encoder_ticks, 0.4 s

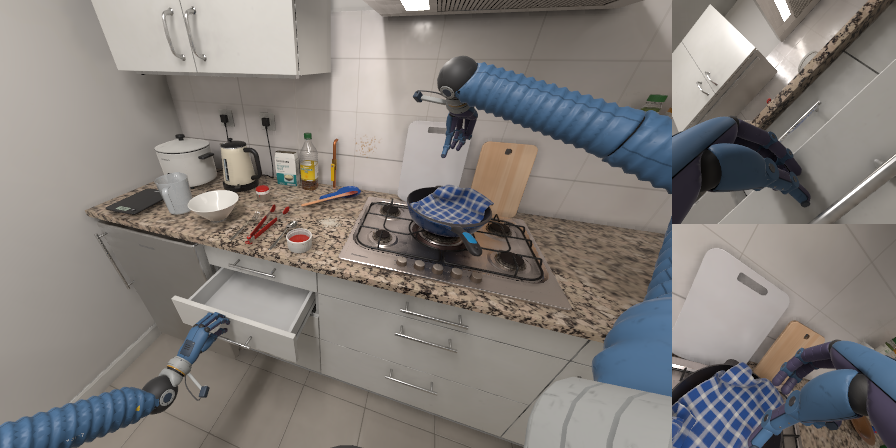R joints 133 79 -114 104 55 -103 88, 627 -709 1236, 10 -11 -99, 27 -95 14, 56, tips 15 6 144, 24 77 142, 6 77 142, -9 32 71. L joints 64 38 -113 89 -90 -49 160, 735 51 694, 61 -62 -50, -35 35 -87, 15, tips 15 -26 145, 23 -56 143, 6 -56 142, -10 -57 137. Torso joints 393. Camera 85 -43 1461, 75 -38 -54, -45 -89 1
3561,2947,746,3228,2672,877,3051,56,15,6,144,24,77,142,6,77,142,-9,32,71,2779,2486,760,3063,1021,1492,3868,15,15,-26,145,23,-56,143,6,-56,142,-10,-57,137,393

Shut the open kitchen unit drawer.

3561,2947,746,3229,2672,877,3052,57,15,6,144,24,77,142,6,78,142,-9,32,70,2780,2388,791,2950,1038,1531,3894,16,15,-27,145,23,-57,142,6,-59,143,-10,-57,137,394
